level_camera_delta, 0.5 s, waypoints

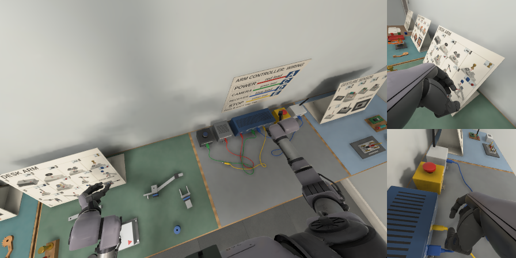R 509 789 359, -34 90 29, 94 35 0, 10, tips 14 29 108, 22 64 110, 5 44 66, -12 42 59, -28 39 54. L -414 652 13, 11 78 62, 99 -14 -1, 24, tips 15 -27 124, 22 -66 125, 5 -67 125, -11 -40 66, -27 -38 60. Base. Head -18 65. Camera 1656, 0 91 42, 100 0 0

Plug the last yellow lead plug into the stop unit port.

R505484475523502511501t502499500i500502500m500499507r500498507l500499505 L500500500500500500501t499500500i500500500r500500500l500500500 B500500500
